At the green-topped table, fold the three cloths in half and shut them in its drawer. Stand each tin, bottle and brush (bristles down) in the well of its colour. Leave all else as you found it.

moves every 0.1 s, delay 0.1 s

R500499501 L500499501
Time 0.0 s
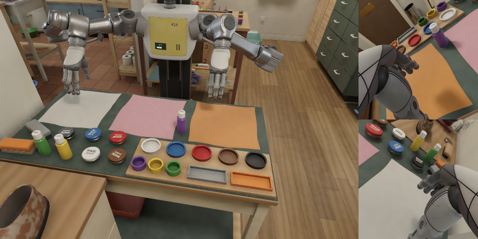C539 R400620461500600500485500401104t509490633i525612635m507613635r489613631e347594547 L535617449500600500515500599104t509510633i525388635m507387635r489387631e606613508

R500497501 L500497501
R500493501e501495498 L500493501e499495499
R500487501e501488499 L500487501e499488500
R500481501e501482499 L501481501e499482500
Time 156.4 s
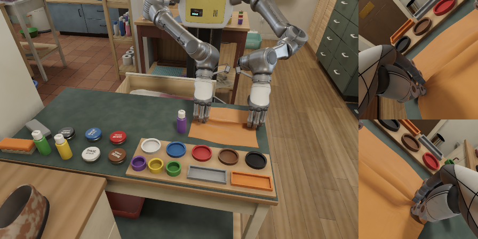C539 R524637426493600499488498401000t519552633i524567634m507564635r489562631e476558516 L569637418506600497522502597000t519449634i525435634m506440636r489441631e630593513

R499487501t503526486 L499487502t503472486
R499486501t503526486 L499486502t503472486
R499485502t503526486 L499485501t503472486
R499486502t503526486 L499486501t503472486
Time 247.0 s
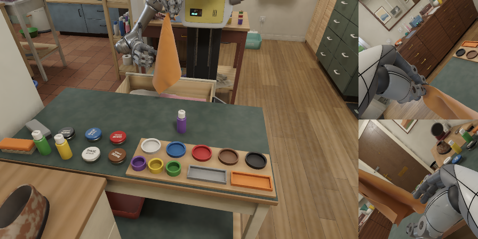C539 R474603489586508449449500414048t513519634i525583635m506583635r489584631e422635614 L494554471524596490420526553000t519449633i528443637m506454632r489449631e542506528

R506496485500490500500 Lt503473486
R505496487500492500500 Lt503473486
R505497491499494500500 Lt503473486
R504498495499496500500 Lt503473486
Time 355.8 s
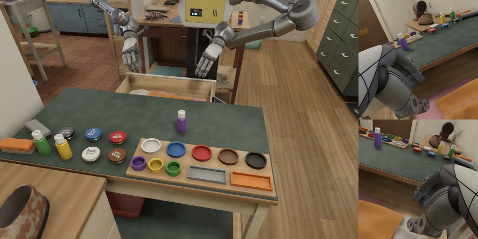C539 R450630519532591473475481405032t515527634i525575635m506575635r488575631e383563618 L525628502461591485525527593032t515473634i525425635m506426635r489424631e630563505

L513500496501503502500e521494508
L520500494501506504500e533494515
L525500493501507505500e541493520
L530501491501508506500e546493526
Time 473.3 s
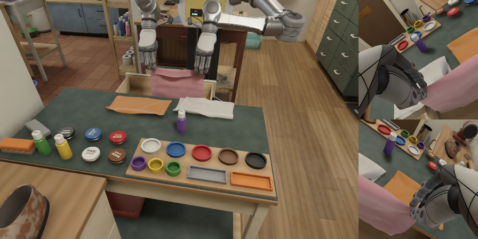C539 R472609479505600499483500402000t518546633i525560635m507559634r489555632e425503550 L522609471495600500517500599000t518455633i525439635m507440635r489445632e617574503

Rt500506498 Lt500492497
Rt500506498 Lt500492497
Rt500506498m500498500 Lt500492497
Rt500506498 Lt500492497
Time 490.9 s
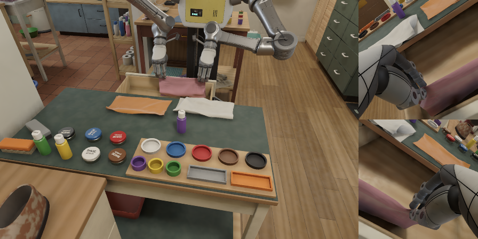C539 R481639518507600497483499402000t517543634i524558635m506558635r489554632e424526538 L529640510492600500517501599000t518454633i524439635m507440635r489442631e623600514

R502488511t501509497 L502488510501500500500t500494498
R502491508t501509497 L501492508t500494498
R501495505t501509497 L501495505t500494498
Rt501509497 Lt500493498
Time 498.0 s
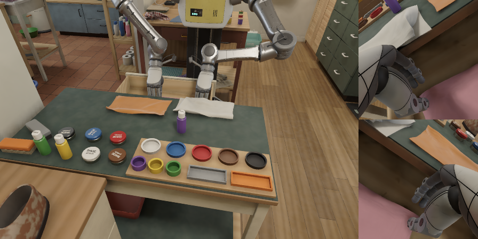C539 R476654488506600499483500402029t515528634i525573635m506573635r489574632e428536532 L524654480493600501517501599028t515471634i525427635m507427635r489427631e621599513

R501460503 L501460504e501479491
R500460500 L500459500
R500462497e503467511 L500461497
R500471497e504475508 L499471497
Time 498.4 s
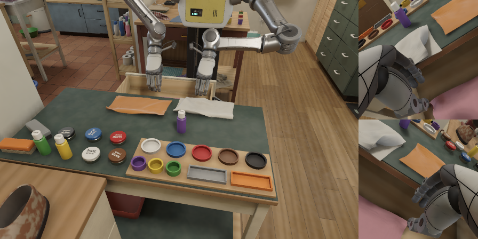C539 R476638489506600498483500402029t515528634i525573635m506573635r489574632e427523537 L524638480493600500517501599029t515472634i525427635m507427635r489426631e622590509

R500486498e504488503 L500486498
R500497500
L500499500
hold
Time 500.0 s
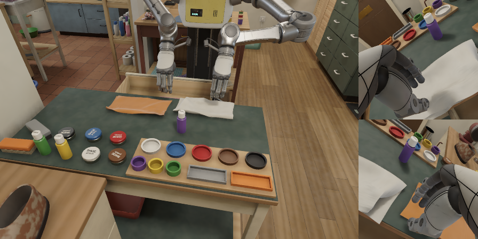C539 R491626461504600497481497402029t515528634i525573635m506573635r489574632e446514530 L539626452494600498519503598029t515472634i525427635m507427635r489426631e631576508

R519507467 L520507465
R517510471 L517510470
R513511476 L514511476
R509512484 L509512484
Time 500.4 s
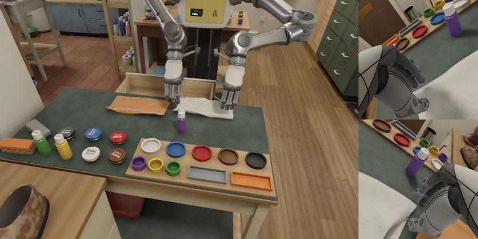C539 R499629448504600497481498402029t515528634i525573635m506573635r489574632e455522524 L546629439494600498519503598029t515472634i525427635m507427635r489426631e633575509

R505513490 L505512490
R503514495 L502513495
R501515497 L502514497
R500512499 L501512499
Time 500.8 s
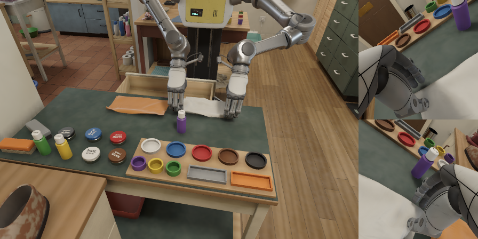C539 R502635442504600496481497402029t515528634i525573635m506573635r489574632e459530521 L549636433494600498519503598029t515472634i525427635m507427635r489426631e632578509

R500509501 L501508500
L500503501
R499502501499500500500
L499502501
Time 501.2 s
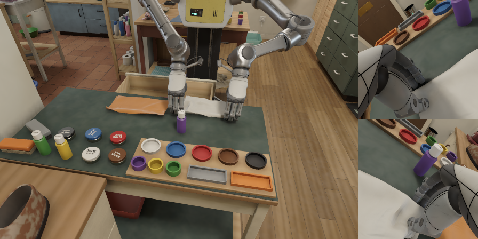C539 R502638442504600496481497402028t515529634i525573635m506573635r489574632e460533520 L550638432494600497519504598028t515471634i525427635m507427635r489426631e631580509

hold
Lt500501501
Rt500500501
R500501501i500499500r500499500 Lr500501500
R499499501t500503500i500497500m500499500r500496500 L499503501i500501500
R498497501t500502500i500498500r500498500 L499504500t500499500m500501500
R497496499t500502500r500497500 Lt500497499r500503500
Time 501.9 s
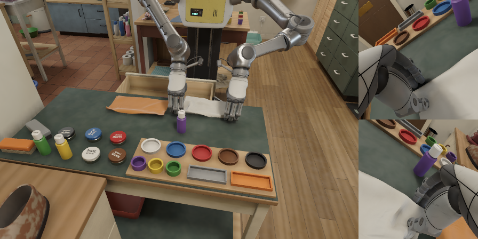C539 R502638442504600496481497402029t515528634i525573635m506573635r489573632e460533520 L550638432494600497519504598028t515471634i525427635m507427635r489427631e631580509

R497497498t501506498i500497499m500498499r500496500 L499504500t501492498i500503499m500502499r500505500
R497499498t501510497i500495498m500497499r500495500 L499504499t501496500i500503500m500502500r500502500
R498501498t500507498i500496499 Lt500496500i500501500m499500500r500503500
R499503499t500498502i500500501m500499501r500499500 L499504499t501492499i500502500m500501500e496500498
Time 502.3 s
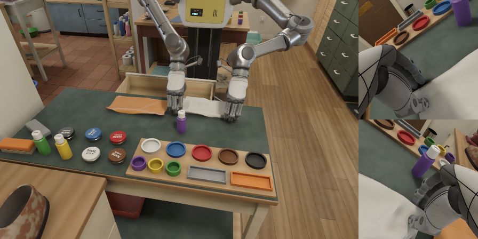C539 R501637441504600495481496402018t516535633i525568634m506571634r489568632e460533520 L549638432494600498519503598026t515472634i525430635m507429635r489431631e631580509

R500505500t499497502i500500501m500497501 L499504499t500500499i500501500m500502500
R499504500i500498501m500497501 L499504498t500499499i500504500m500504500r500502500
R499503500t500501500i500499500m501500500r500498500 L499504498m500504501r500503500
R499503499t500506499i500497499m500499499r500496500 L499503498t500500501i500504500m500504500
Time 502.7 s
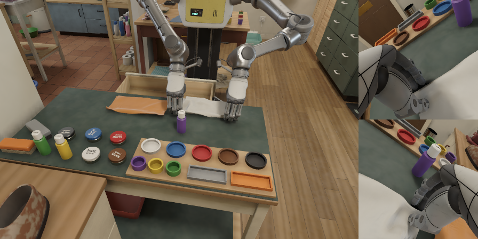C539 R501638441504600495481496402016t516535634i525567635m506568635r489567632e460534520 L549638431494600498519503598026t515473634i525432635m507431635r489433631e630579509

Rt500501500i500498500m500497500 L499503498t500499500i500504500m500505500r500504500
R498503499t500499500i500497500m500495500r500497500 L499504498i500504500m500505500
R498503499i500497500r500497500 L499504498i500504500m500505500r500504500
R498503498i500496500m500495500 Lt501494500i500499500m500500499r500504500
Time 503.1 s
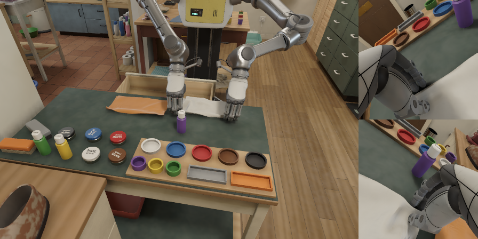C539 R501638440504600495481496402013t516535634i525564635m506565635r489563632e460534520 L549638430494600498519503598024t514477634i525437635m507437635r489437631e629579508

Rt500503500i500500499m499500500r500497500 L500504499t501489499i500501499m500500499
R498503499t501509498i500498499m500499499 L500504499t501496500i500502500m500503500
R498503499t500503500i500498500m500498500r500497500 L500504498m500503501r500504500
Rt500499500i500499501m500496500r500494500 Li500503501m500504501r500505500
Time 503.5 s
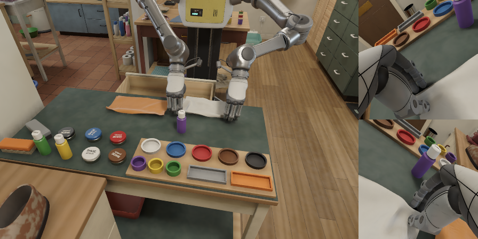C539 R501638440504600496481496402011t516535634i525561634m506562635r489559632e460535519 L549638430494600498519503598022t514476635i525438635m507439635r489441631e629579508

Ri500498501 Li500504500m500505500r500505500
Ri500497500m500495500r500494499 Li500505500m500505500r500505500
Ri500496500 Li500506500m500506500
Ri500495500m500496500 Li500505500
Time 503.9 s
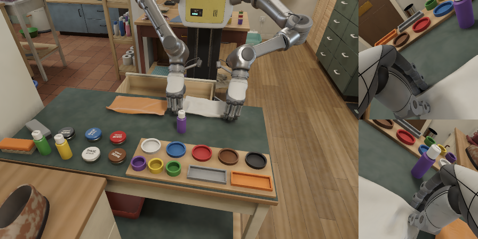C539 R501638439504600495481496402008t516535634i525560635m506558635r489554632e460535519 L549638429494600498519503598019t514478635i525442635m507444636r489446631e629579508

Ri500496500m500495500 Lt501491499i500502499m500501499
Ri500495499 Lt502485498i499503499m500502499
Rt500503500i500498500m500500499 Lt502480497i499504499m500503499
Rt501508499i499497499m500500499 Lt502480497i499503499m500504499
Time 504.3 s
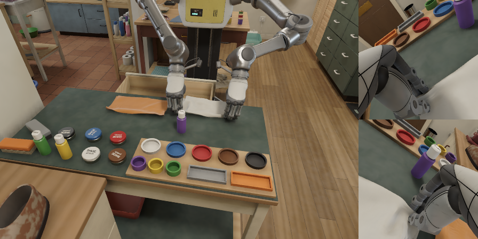C539 R501638439504600495481496402002t516535634i525554635m506552635r489551631e460535519 L549638429494600498519503598011t514476635i524450634m507448635r489449631e629579508

Rt501512497i498495498m500498498 Lt501485497i499504499
Rt501512497i498494498 Lt501488497
Rt501512497 Lt501488497i499505498
Rt501512497 Lt501488497m499504498
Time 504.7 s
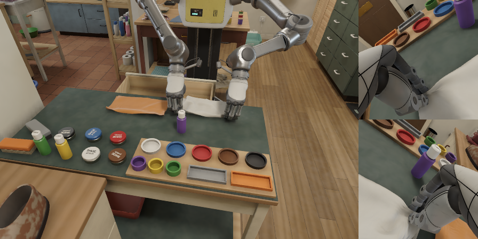C539 R501638439504600495481496402000t516537634i524553635m507553635r489551631e460535519 L549638429494600497519504598001t516466634i524450634m507449635r489449631e629579508

R499502500t501512497m500496499 L499502501t501488497
R499501500t501512497i499494498 Lt501488497
Rt501513496 L500501501t501488497
R499501501t501513496i499493497m499496498 Lt501488497
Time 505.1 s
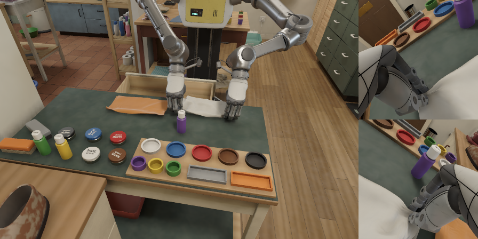C539 R501638439504600496481496402000t516537634i524552635m507553635r489551631e460535519 L549638429494600497519504598000t516466634i524450634m507449635r489449631e629579508

R499500501t501514496 Lt501488497
Rt501514496 L500500502t501488497
Rt501514496m500495498 Lt501488497
Rt501514496 Lt501488497
Rt501514496 Lt501488497
Rt502515496 Lt501488497
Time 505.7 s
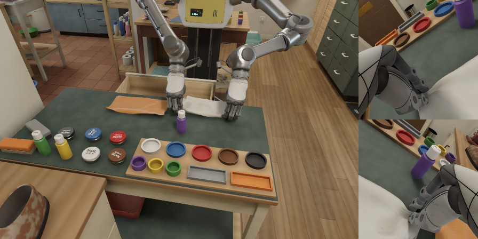C539 R501638439504600495481496402000t516536635i525551635m507552636r489551631e460535519 L549638429494600497519504598000t516465634i524450634m507448636r489449631e629579508

R499500502t502515496 Lt501488497
Rt502515496 Lt501488497
R499500501t502515496 Lt501488497
Rt502515496i498494498 Lt501488497
Rt502515496 Lt501488497
Rt502515496 Lt501488497
Rt502514496 Lt501488497
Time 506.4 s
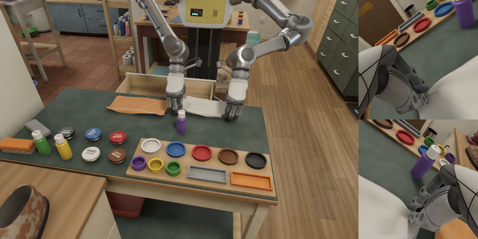C539 R501638439504600495481496402000t516537635i525552635m507552636r489551631e459534520 L549638429494600497519504598000t516465634i524450634m507448636r489449631e629579508

Rt501514496 Lt501488497
R499499501t501514496 L499499501t501488497
R499496501t501514496 L499497501t501488497
R500493502t501514496 L500493501t501488496
R500490503t501514496 L500489503t501488496
R501487504t501514496 L500487504t501488496
R501485505t501514496 L500486505t501488497
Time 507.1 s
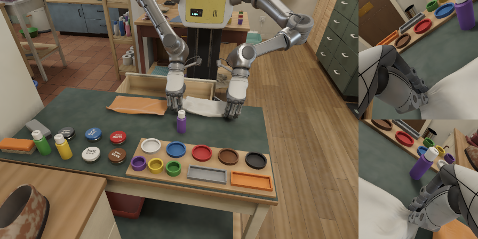C539 R500636439504600495481496402000t516537635i525552635m507553636r489551631e459533520 L549636429494600497519504598000t516465634i524450634m507448636r489449631e630578508

R500486505t501514496 L500485505t501488497
R500487505t501514496 L500486504t501488497
R500490504t501514496 L500490503t501488497
R500495503t501514496 L500495502t501488497
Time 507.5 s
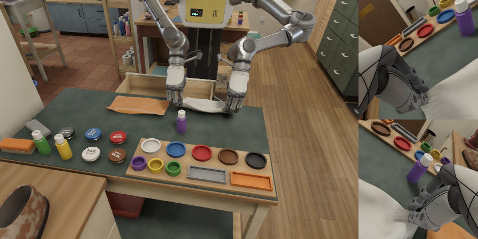C539 R501630441504600495481496402000t516537635i525552635m507553636r489551631e458528521 L549630431494600497519504598000t516465634i524450634m507448636r489449631e631576508

Rt501514496 Lt501488497
Rt501514496 Lt501488496
Rt501514496 Lt501488496
Rt501514496 Lt501488496
Rt501514496 Lt501488497
R499499502t501514496 Lt501488497
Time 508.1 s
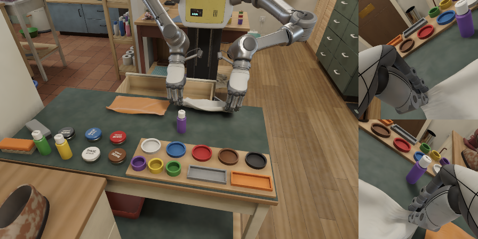C539 R501629441504600495481496402000t516537635i525552635m507553636r489551631e457527522 L549629431494600497519504598000t516465634i524450634m507448636r489449631e632575508

Rt501514496 L499499502t501488497
Rt501514496 Lt501488497
Rt501514496 Lt501488497
Rt501514496 Lt501488496
Rt501514496 Lt501488496
Rt501514496 Lt501488496
Rt501514496 Lt501488497
Rt501514496 Lt501488497
Rt501514496 Lt501488497
Rt501514496 Lt501488497
Rt501514496 Lt501488496
Rt501514496 Lt501488496
Rt501514496 Lt501488496
Rt501514496 Lt501488497
Rt501514496 Lt501488497
Rt501514496 Lt501488497
Rt501514496 Lt501488497
Rt501514496 Lt501488497
Rt501514496 Lt501488496
Rt501514496 Lt501488496
Rt501514496 Lt501488496
Rt501514496 Lt501488497
Rt501514496 Lt501488497
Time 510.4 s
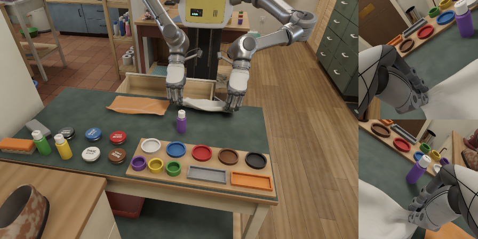C539 R501629441504600495481496402000t516537635i525552635m507553636r489551631e457527522 L549629431494600497519504598000t516465634i524450634m507448636r489449631e632575508

Rt501514496 Lt501488497
Rt501514496 Lt501488497
Rt501514496 Lt501488497
Rt501514496 Lt501488496
Rt501514496 Lt501488496
Rt501514496 Lt501488496
Rt501514496 Lt501488497
Rt501514496 Lt501488497
Rt501514496 Lt501488497
Rt501514496 Lt501488497
Rt501514496 Lt501488496
Rt501514496 Lt501488496
Rt501514496 Lt501488496
Rt501514496 Lt501488497
Rt501514496 Lt501488497
Rt501514496 Lt501488497
Rt501514496 Lt501488497
Rt501514496 Lt501488497
Rt501514496 Lt501488496
Rt501514496 Lt501488496
Rt501514496 Lt501488496
R499498502t501514496 L500497501t501488497
R500493503t501514496 L500493503t501488497
R500488504500499499500t501514496 L501488506501500500500t501488497
R500482506t501514496e496491504 L501482509501499501500t501488497
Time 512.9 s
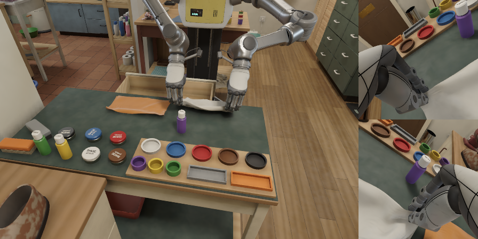C539 R501628441504600495481496402000t516537635i525552635m507553636r489551631e457527522 L549628432494600497518504598000t516464634i524450634m507448636r489449631e632575508

R500478509501499499500t501514496e496487505 L501478510501499501500t501488496e504487499
R502476512t501514496 L502475512t501488496e505484499
R501474513501499499500t501514496 L502474515502499501500t501488496
R501473515501500498500t501514496 L502472516t501488497
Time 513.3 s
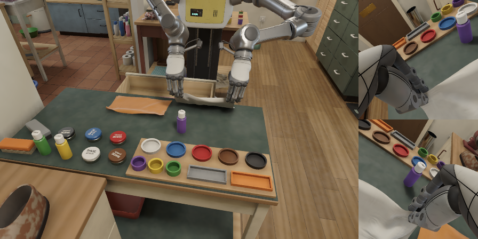C539 R501620444505600496482497402000t516537635i525553635m507553636r489551631e455520525 L550620435493600498518503598000t516464634i524450634m507448636r489449631e635569508

R501472517501500498500t501514496 L500472518502500501500t501488497
R500474520502500499500t501514496 L500474519t501488497
R499478521502500499500t501514496 L500478520t501488497
R499487523t501514496 L499486522501500500500t501488497
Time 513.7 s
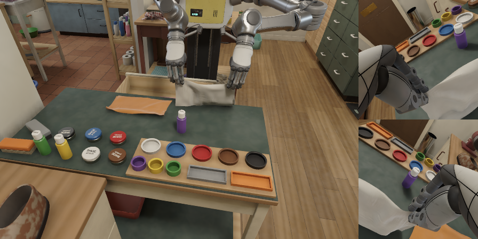C539 R502609451508600497483499402000t516537635i525553635m507553636r489551631e450511530 L550609443491600500517501599000t516464634i524450634m507448636r489449631e639564509

R496495524t501514496 L496494524t501488496
R492498526t501514496 L491498526t501488496
R487500528t501514496 L487500528t501488496e496500498
R483500531t501514496 L483500530t501488497
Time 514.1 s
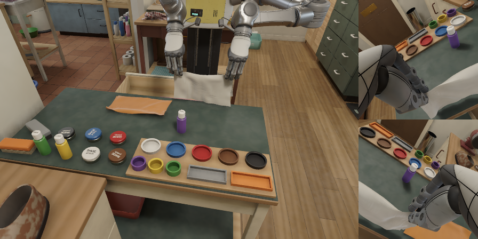C539 R500606461508600498483500402000t516537635i525553635m507553636r489551631e446505535 L549606452491600500517501599000t516464634i524450634m507448636r489449631e641563510

R480501532t501514496e484491514 L480500532t501488497
R478501532t501514496 L477501533t501488497
R478501532t501514496 L477501532t501489497
R477502531t501514496 L477501530t501489497
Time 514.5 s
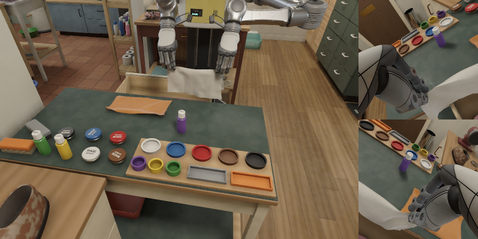C539 R492606474509600498483499402000t516537635i525553635m507553636r489551631e439501541 L541606465491600500517501599000t516464634i525450634m507449636r489449631e637563508

R477502530t501514496 L477502530t501489497
R478503529t501514496 L477503529t501489497
R478504529t501514496 L477504528t501489497e477504492
R477505529t501514496 L476505528t501489497
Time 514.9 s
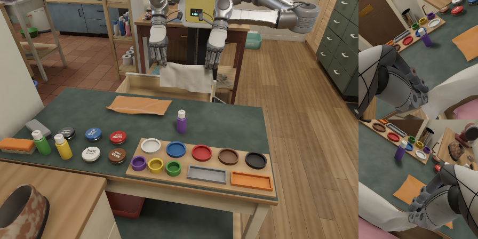C539 R482607486509600498483499402000t516537635i525553635m507553636r489551631e429500550 L531607477491600501516501599000t516464634i525450634m507449636r489449631e629566505

R476507528t501514496 L475506528t501489497
R475509528t501514496e470514521 L475508529t501489497
R474510528t501514496e468516523 L475510528t501489497
R474510527t501514496 L474511527t501489497
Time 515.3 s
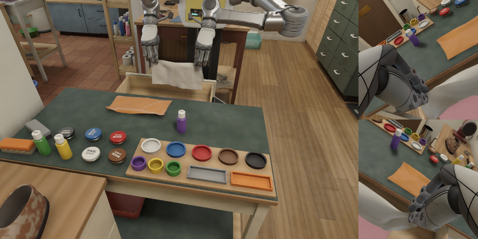C539 R472610498509600498483500402000t516537635i525553635m507553636r489551631e417502559 L520610489491600501517501599000t516463634i525450634m507449636r489449631e617569502

R475511526t501514496e472517526 L475511526501501500500t501489497
R477512525t501514496e472521527 L477511525t501489497
R478512524t501514496 L478512524t501489497
R480512523t501514496e480516525 L479511522t501489497
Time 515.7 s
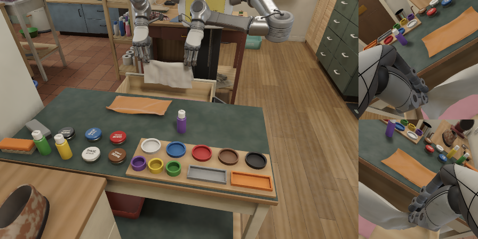C539 R461615508509600498483500402000t516537635i525553635m507553636r489551631e404510571 L509615500491600502517500598000t516463634i525450634m507449636r489449631e604574501

R482512522t501514496e480518525 L481512521t501489497
R483512520t501514496e484516523 L483513520t501489497
R483513519t501514496e487513521 L484514520t501489497e475498501
R485515519500500501500t501514496e488515520 L484515519499500499500t501489497e475491499
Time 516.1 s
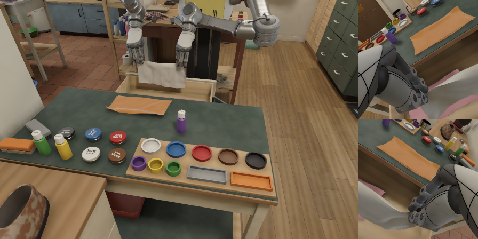C539 R452621517508600498483500402000t516537635i525553635m507553636r489551631e396517582 L500621509491600502517500598000t516463634i525450634m507449636r489449631e593579502

R486515517t501514496e489516519 L485514517t501489497e476497502
R487515515501500501500t501514496 L487514515t501489497e481507504
R489512513t501514496 L490512513t501489497
R493509510500500501500t502514496 L493510510t501489497
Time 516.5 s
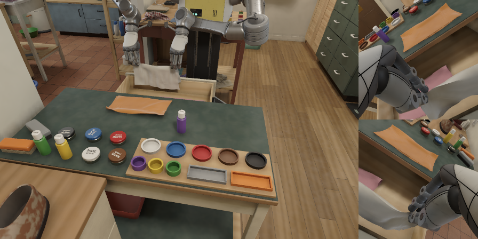C539 R445627524508600499483500401000t516537635i525553635m507553636r489551631e391522590 L494627515493600501517501598000t516463634i525450634m507449636r489449631e583579502

R496506507t502514496e496508506 L496507507500500500500t501489497
R499503504t502514496 Lt501489497
Rt502514496 L500500502t501489497
Rt502514496 Lt501489497
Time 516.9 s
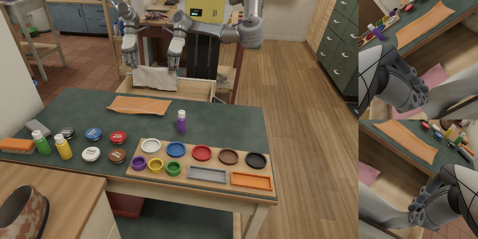C539 R443631527507600499483500401000t516537635i525553635m507553636r489551631e390525593 L491631518493600501517500598000t516463634i525450634m507449636r489449631e579581504

Rt502514496 Lt501489497
Rt502514496 Lt501489497
Rt502514496 Lt501489497
R501499500t502514496 L502499500t501489497
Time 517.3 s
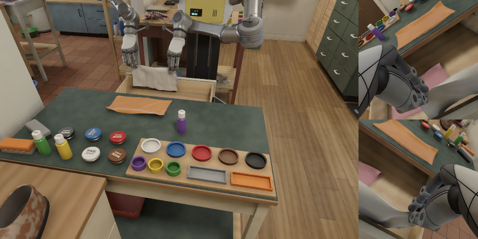C539 R443631527507600499483500401000t516537635i525553635m507553636r489551631e390525593 L491631518493600501517500598000t516463634i525450634m507449636r489449631e579581504

Rt502514496 Lt501489497
R502499500t502514496 Lt501489497
Rt502514496 Lt501489497
Rt502514496 Lt501489497
